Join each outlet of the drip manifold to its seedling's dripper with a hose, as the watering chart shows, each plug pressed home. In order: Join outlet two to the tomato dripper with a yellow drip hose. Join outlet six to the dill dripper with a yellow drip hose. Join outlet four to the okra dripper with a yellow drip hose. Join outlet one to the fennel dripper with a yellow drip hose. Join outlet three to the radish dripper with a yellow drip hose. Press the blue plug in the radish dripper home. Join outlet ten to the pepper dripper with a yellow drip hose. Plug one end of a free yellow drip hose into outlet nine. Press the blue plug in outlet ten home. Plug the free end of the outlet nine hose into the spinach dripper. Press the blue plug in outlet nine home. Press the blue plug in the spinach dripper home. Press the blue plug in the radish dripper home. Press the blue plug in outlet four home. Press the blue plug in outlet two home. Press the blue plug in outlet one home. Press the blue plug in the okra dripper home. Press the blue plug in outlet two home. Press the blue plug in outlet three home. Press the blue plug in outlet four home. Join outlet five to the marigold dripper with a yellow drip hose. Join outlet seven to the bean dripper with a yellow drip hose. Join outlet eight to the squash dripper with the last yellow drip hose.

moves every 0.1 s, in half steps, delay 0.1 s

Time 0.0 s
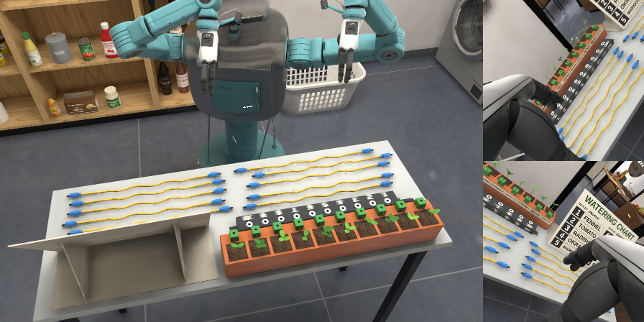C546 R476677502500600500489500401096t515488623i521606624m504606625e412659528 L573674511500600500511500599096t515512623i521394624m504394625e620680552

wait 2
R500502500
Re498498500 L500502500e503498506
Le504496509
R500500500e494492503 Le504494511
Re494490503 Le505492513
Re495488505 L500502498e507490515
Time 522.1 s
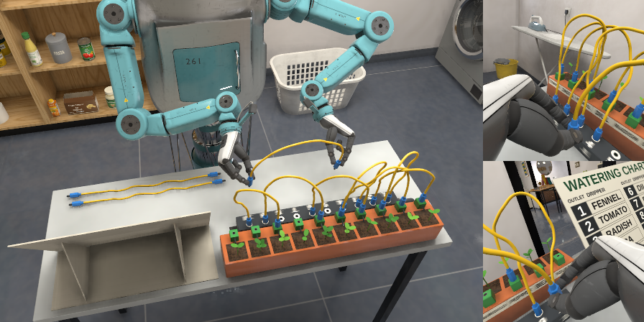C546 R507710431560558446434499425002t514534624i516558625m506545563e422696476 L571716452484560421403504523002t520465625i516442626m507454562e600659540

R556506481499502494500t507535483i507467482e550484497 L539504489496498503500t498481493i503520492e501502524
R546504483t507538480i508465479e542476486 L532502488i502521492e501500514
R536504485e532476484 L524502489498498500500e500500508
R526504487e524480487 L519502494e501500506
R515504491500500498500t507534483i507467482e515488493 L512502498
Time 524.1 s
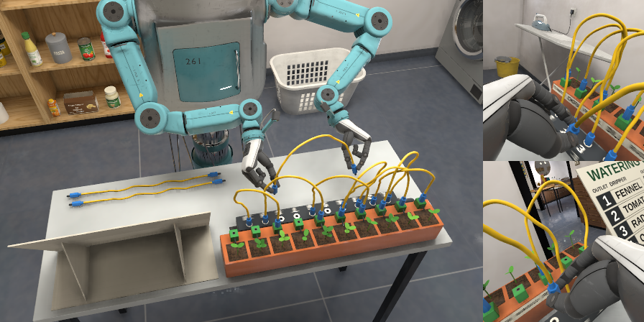C546 R518712426561557444433500426003t516534625i516558625m506545562e434690473 L579716449485558420402503521002t513465624i522443626m507454562e600659544

R515498485t502519493i503483493e515476483
R517498481500500502500e518476486 Lt509480493i500520492
R520500476500498502500e519482492 Lt505480492i503518493
R523500473500498502500
R525500469500498502500e526478495 Lt499480493
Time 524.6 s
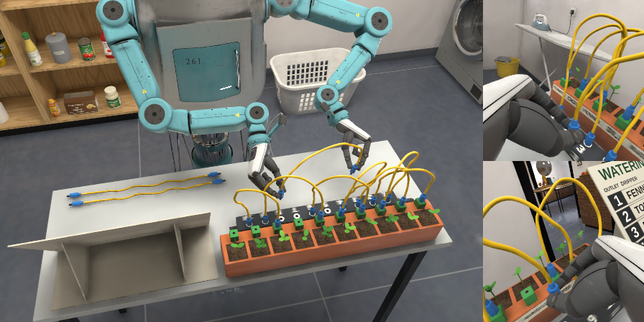C546 R523712420560558445433499426003t516534624i517558626m506545562e439685470 L579716449485558420402503521002t521465624i516442626m507454562e600659544

R526500465500498502500e526468489 L500500500
R526502465500498502500t502521492i502480492e527470491
R524502467500496500500t503524490i504477489e524478498 L500502500500500502500
R521500470t503528488i505473487e520482500 Lt498481493i504519493
R515500473500498500500t504532485i507469484
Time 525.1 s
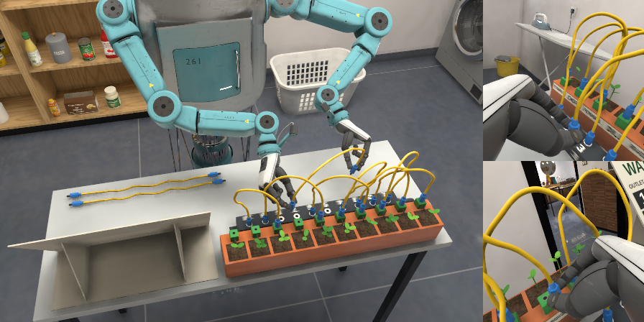C546 R529712411561558446435498424002t515534624i516558625m506545562e446678469 L579716449484558420402502521002t520465624i516442626m507454562e600659544

R514502475500498500500t504530487i506471486
R510502478500498500500t503523491i504478490 Lt499481493i501521491
R507500484500498500500t502519493i503481493
R506500489500498500500
R504500491
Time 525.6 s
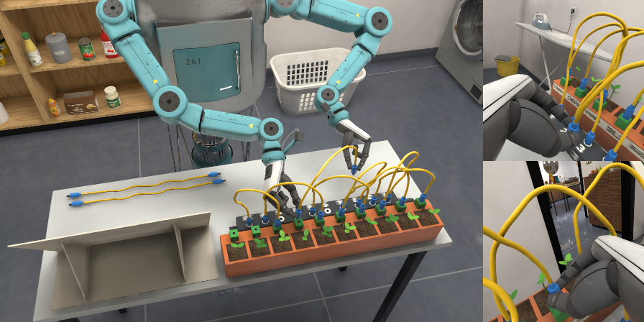C546 R532713406562559448436498423002t515535624i516558626m506545562e450675470 L579716449484558420402502521002t515465624i518441626m507454562e600659544

hold
hold
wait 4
R500502502500500498500
R502506502497500496500 Lt504481493i502521492
R504506501497500496500
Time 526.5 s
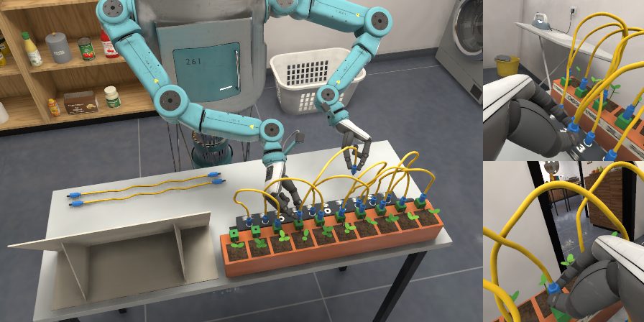C546 R532713406563558447437498423002t515535624i516559626m506545562e450676470 L579716449484558420402502521002t515465624i518441626m507454562e600659544

R502506500
R500506500
R500506500
R500506500
R500506500
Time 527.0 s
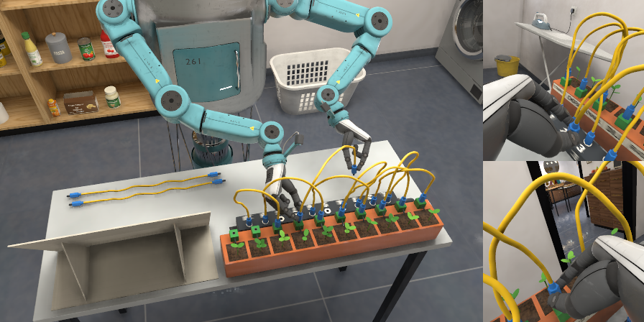C546 R533714405563556447436498423002t515535624i516559626m506545562e451676471 L579716449484558420402502521002t516465624i520441627m507454562e600659544

R500508500
R500508500 Lt505481493
R500508500
Rt503523492i505476490
Rt503527489i505473487
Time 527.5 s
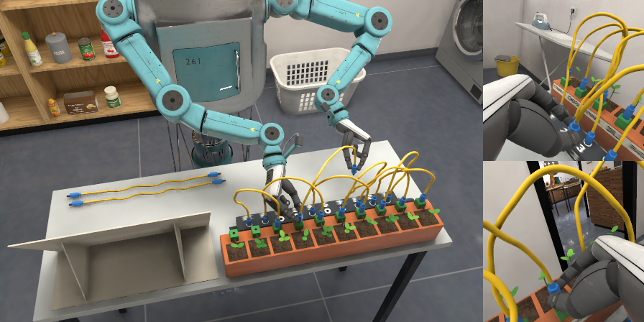C546 R533715405563556447436498423002t515535624i516559626m506545562e451676472 L579716450484558420402502521002t517465624i520441627m507454562e600659544

Rt504530487i506470485
Rt504535483i507465481
R500504500t505538480i507463478
R498508500i508462478
R498512500
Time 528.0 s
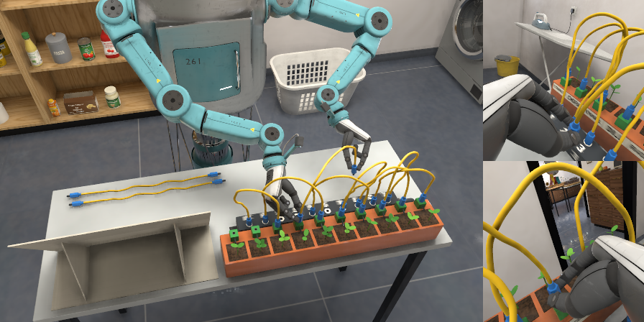C546 R533716406563556447437498423001t515535624i516558626m506545562e451676472 L579716450484558420402502521002t517465624i520441627m507454562e600659544

R498512500
R500514500
Lt505481493
R500514498
hold
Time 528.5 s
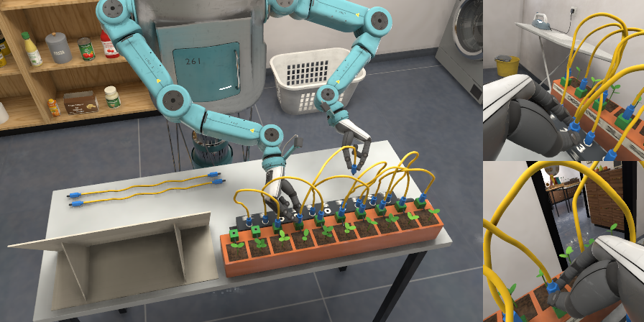C546 R533717406563556447437498423001t515536624i516558626m506545562e452677472 L579716450484558420402503521002t517465624i520441627m507454562e600659544

R500512500
R500512500
R500514500
hold
R500514500
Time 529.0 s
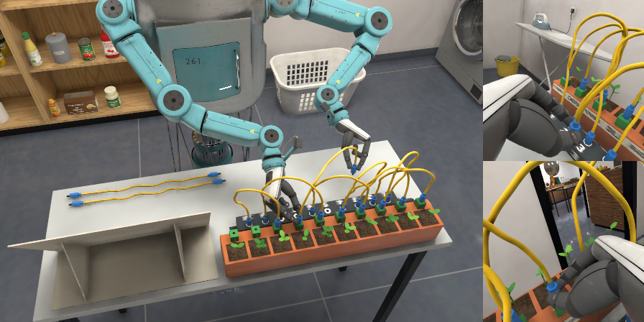C546 R533718406563556446437498423001t516536624i516558626m506545562e452677473 L578716450484558420402503521002t518465624i520441627m507454562e600659544

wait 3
R500510500
R500504500
R502498500
R502494500
R500490500
